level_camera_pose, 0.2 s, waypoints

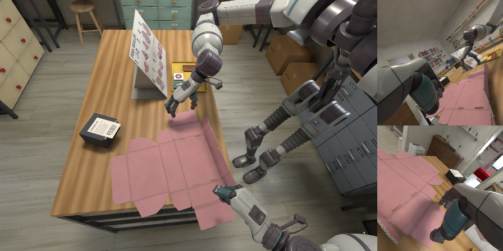R 15 690 559, 0 100 0, -91 0 -42, 83, tips 21 6 153, 30 109 155, 6 109 155. L 137 609 156, -50 74 45, 55 67 -50, 0, tips 30 -54 100, 26 -60 154, 8 -54 93. Base. Camera 1574, 5 83 56, 100 -6 0
R504672390500600500409500458083t500500500i500500500m500500500 L534652289450574545555567450000t500500500i500500500m500500500 B500500500

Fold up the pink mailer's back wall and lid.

R503672391500600500410500457083 B504514493
